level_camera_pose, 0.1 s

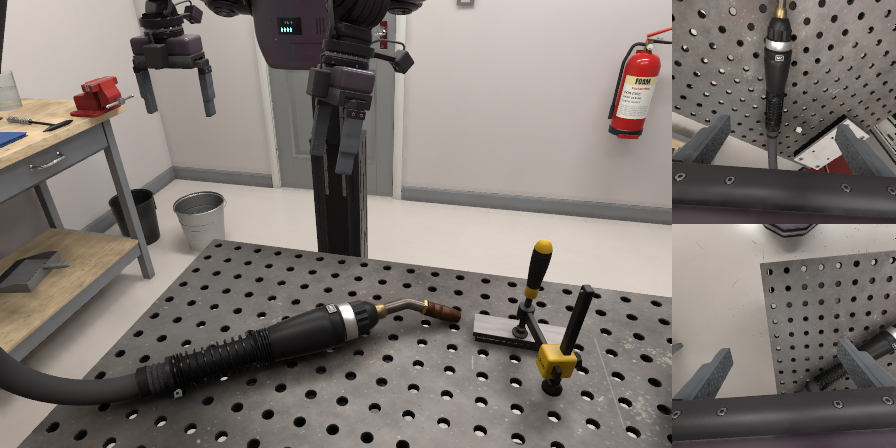R -291 237 838, 0 100 0, 96 0 -28, 110. L -20 257 629, -22 95 -22, 34 -14 -93, 110. Camera 1441, -2 51 86, 100 4 0
R427559459500600500596500472110 L495564407478595478534486407110

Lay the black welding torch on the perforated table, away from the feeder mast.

R427560459 L495565407
